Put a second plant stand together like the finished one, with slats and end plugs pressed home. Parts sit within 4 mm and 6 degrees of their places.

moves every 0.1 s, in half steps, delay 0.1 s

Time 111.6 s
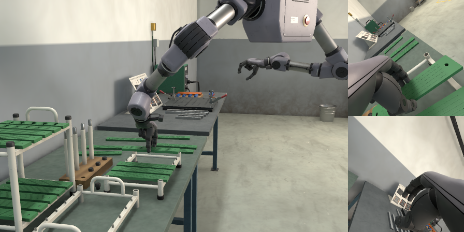C513 R598553757451578539433437540043t515518624i523576625m505576625r489540566l473538559e699538676 L476611602498600502480502402037t515482624i523430625m505430625r488457556l472460551e514505544

hold
Lt502475494m500511496
hold
Lt502476494
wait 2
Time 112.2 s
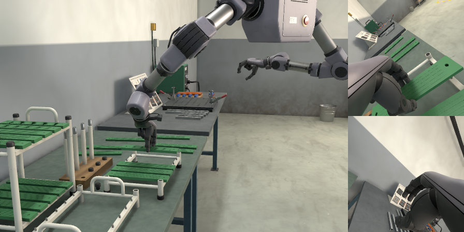C513 R598553757451578539433437540043t515518624i523576625m505576625r489540566l473538559e699538676 L476611602499600502479501402037t515482624i522430626m505430625r488457556l472460551e513505544

L497520501498500499500
L497540501496502499500
L501548504
L499540502
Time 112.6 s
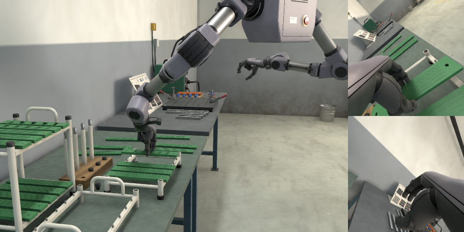C513 R598553757451578539433437540043t515518624i523576625m505576625r489540566l473538559e699538676 L475617602500600500479500402037t515482624i522430626m505430625r488457556l472460551e519515547

L498524499500500500500
L500508500
hold
hold
hold
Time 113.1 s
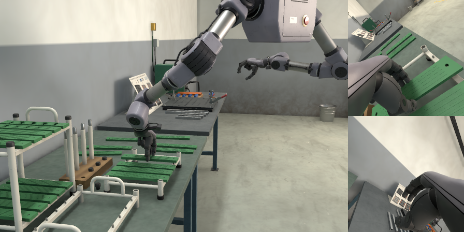C513 R598553757451578539433437540043t515518624i523576625m505576625r489540566l473538559e699538676 L475621602500600500479500402037t515482624i522430626m505430625r488457556l472460551e520519549

hold
L499500502
hold
L499500502
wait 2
L500502500
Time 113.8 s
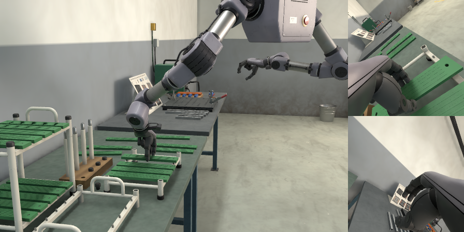C513 R598553757451578539433437540043t515518624i523576625m505576625r489540566l473538559e699538676 L475621602500600500479500402037t515482624i522430626m505430625r488457556l472460551e520520549

L500504500
L500510500
L500514500
L500512500
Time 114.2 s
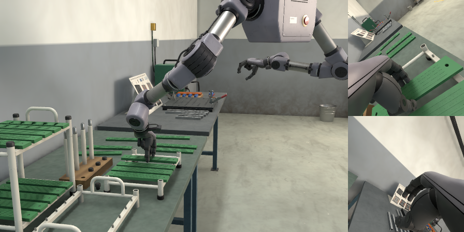C513 R598553757451578539433437540043t515518624i523576625m505576625r489540566l473538559e699538676 L475623602500600500479500402037t515482624i522430626m505430625r488457556l472460551e521522550

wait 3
Lt501488498i500506498m500505498
Lt501500500i500501500m500501500
Lt500501500i500499500m500499500
hold
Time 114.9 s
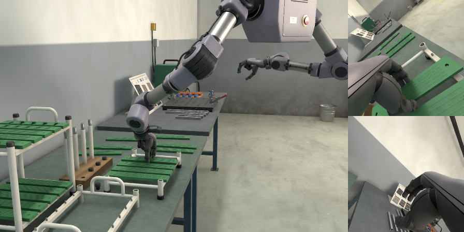C513 R598553757451578539433437540043t515518624i523576625m505576625r489540566l473538559e699538676 L475623602500600500479500402039t515483624i523429626m505429625r488457556l472460551e521522551

Lt499500500i500499500m500499500
Lt500501500i500499500m500499500
Lt500504500i500497500m500497500
hold
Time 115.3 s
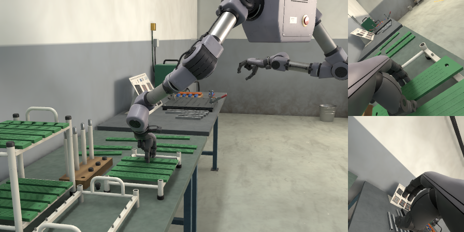C513 R598553757451578539433437540043t515518624i523576625m505576625r489540566l473538559e699538676 L475623602500600500479500402041t515483624i523428626m505428626r488457556l472460551e521522551

Lt499505500
Lt499505500
L501494498
L499482497t499505500
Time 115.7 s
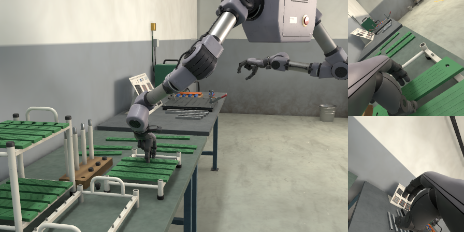C513 R598553757451578539433437540043t515518624i523576625m505576625r489540566l473538559e699538676 L475623602500600500479500402044t515485624i523425626m505425626r488457556l472460551e521522550

L499478496t500496499i500503499m500502499r500503510l501502508
L501486498t501483498i499508498m500507498r500503508l501502507
L502492501t502472495i499513498m500512497r500501504l500501503
L503494499t500501501i500499501m500500501r500500503l500500503
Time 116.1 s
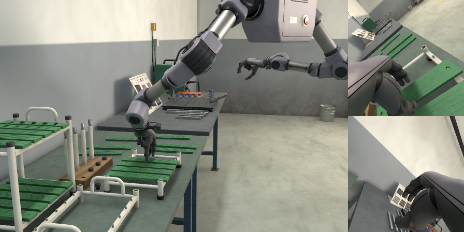C513 R598553757451578539433437540043t515518624i523576625m505576625r489540566l473538559e699538676 L475620602499600500479500402031t515476623i522431624m505430624r489460563l473462557e520518548

L501492496t499508502i500498501m500499502
L501492498t499507503i500498501m500499502
Lt500497500i500505500m500505500
Lt500494500
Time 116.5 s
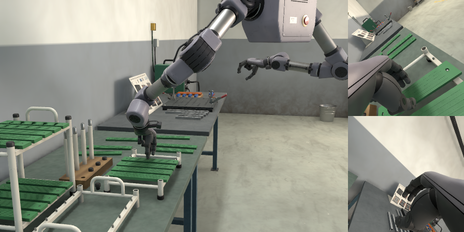C513 R598553757451578539433437540043t515518624i523576625m505576625r489540566l473538559e699538676 L475618601499600500479500402030t515477625i522432625m505432626r489460566l473462560e519516547

L501504498t500493500i500505500m500505500
L501506498i500504500m500504500
L500506500t500496500i500505500m500505500
L499506502t500495500m500504500
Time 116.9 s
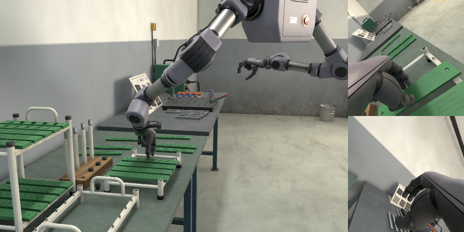C513 R598553757451578539433437540043t515518624i523576625m505576625r489540566l473538559e699538676 L475619601500600500479500402016t515469625i522438625m505438625r489460566l473462560e519517547

L498506499t501489497i500505498m500505498r500500499l500500499
L500506500t500499500i500501500m500501500r500500501
L500510500t500499500i500503500m500503500r500500501
L500514500t499500501i500502501m500503501
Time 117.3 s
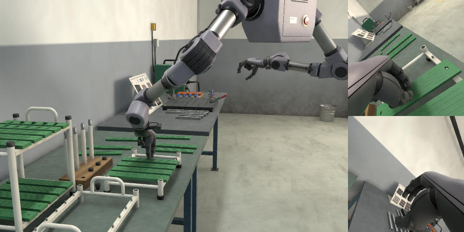C513 R598553757451578539433437540043t515518624i523576625m505576625r489540566l473538559e699538676 L475620601499600500479500402006t516463624i521442625m505442625r489460566l473462559e520519548

L503518499t500497500i500504500m500504500l500500501
L501520498t500496500i500504500m500505500
L503524499t500495500i500505500m500504500
Lm500503500
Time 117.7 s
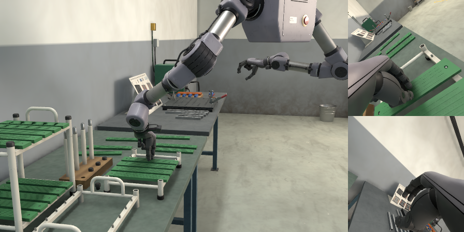C513 R597553757451578539433437540043t515518624i523576625m505576625r489540566l473538559e699538676 L475622601500600500479500402002t516463624i521445626m505447625r489460567l473462560e521521550

L504516499t499494500
L504504499500498500500t501484494i499510496m500507496r500500498l500500499
L502492501t503469485i498519492m500514492r500500497l500500497
L501478504t506460476i498522489m500518489r500500497
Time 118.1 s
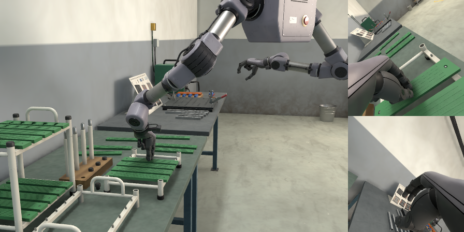C513 R598553757451578539433437540043t515518624i523576625m505576625r489540566l473538559e699538676 L476622601501600500479500402000t515458624i521449625m505452624r489460565l473462559e520520549

L497474501t506463477r500500497l500500497
Lt506465478r500500497l500500498
Lt505469482i498519490m500512492r500500497l500500498
Lt505471485i499518492m500510494r500500497l500500498
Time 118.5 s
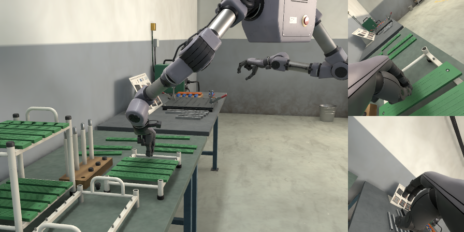C513 R598553757451578539433437540043t515518624i523576625m505576625r489540566l473538559e699538676 L475618601500600500479500402000t515455623i521449625m505455623r489460561l473462556e519516547

Lt504472485i499517492r500499497l500500498
Lt503476487i499515493m500508495r500499497l500499498
Lt502484493i499510496m500504498r500499497l500499498
Lt501488494i499508497m500502499l500499498
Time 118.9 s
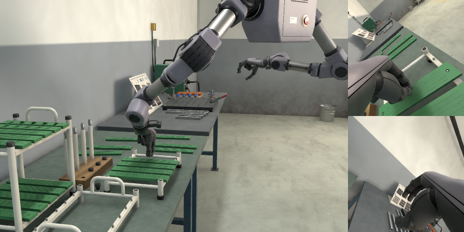C513 R598553757451578539433437540043t515518624i523576625m505576625r489540566l473538559e699538676 L475618601500600500479500402000t515455623i521449626m505454623r488459558l473461553e519516547

Lt501492496i500506498m500501500r500499498l500499498
L500492500t500500499i500502499m500497501r500499498l500499498
L500480500t500500499i500501499m500497501r500499500l500499499
L498474499t500502500i500498501m500495502
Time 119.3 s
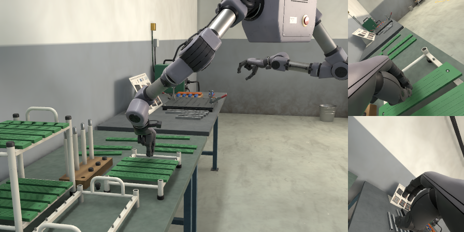C513 R598553757451578539433437540043t515518624i523576625m505576625r489540566l473538559e699538676 L476617601500600500479500402000t515458623i521448626m505452624r488458555l472460551e518513546

L498476499t500513501i501487502m500484503r500501505l500501504
L500482500t499525501i502478501m500474502r500502508l501502507
Lt500526500i502477499m500474500r500500507l500501505
Lt500517500i502483498r500501506l500501505
